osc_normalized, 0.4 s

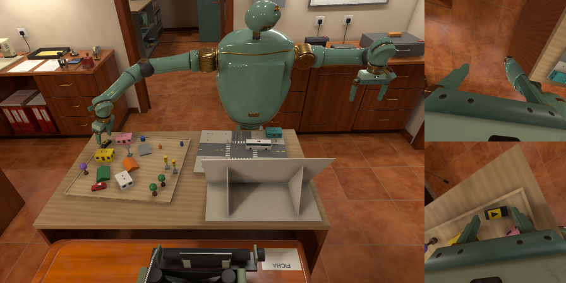R 333 -767 57, -9 -29 -95, -95 31 0, 70. L 340 457 243, 0 0 -100, 0 -100 0, 110. Base. Camera 1376 -169 812, -79 -4 -61, -2 100 -4

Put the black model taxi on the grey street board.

[-0.002, -0.001, -0.012, 0.000, 0.000, 0.000, -0.27, 0.000, 0.000, 0.000, 0.000, 0.000, 0.000, -1.00, 0.000, 0.000, 0.000]
